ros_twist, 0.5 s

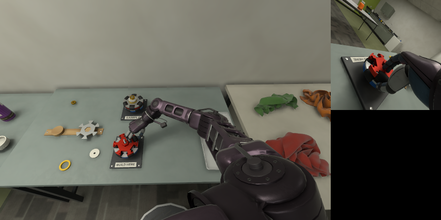R 480 -84 73, -3 34 -94, -2 94 34, 36, tips 13 15 104, 19 64 105, 5 63 105, -8 35 50, -18 34 44. Base. Head -31 50. Camera 117 -42 690, 55 -33 -77, -51 -86 0

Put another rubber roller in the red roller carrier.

twist: {linear: {x: -0.001, y: -0.051, z: 0.044}, angular: {x: -0.03, y: 0.00, z: -0.03}}
gripper: {position: 0.037}
thumb: {thumb_x: 0.000, thumb_y: 0.002, thumb_z: 0.000}
index: {index_x: 0.000, index_y: -0.002, index_z: 0.000}
middle: {middle_x: 0.000, middle_y: -0.004, middle_z: -0.001}
ring: {ring_x: 0.000, ring_y: -0.002, ring_z: 0.008}
little: {little_x: -0.001, little_y: 0.001, little_z: 0.004}
cmd_vel: {linear: {x: 0.000, y: 0.000}, angular: {z: 0.000}}
head: {pan: 0.00, tilt: 0.00}
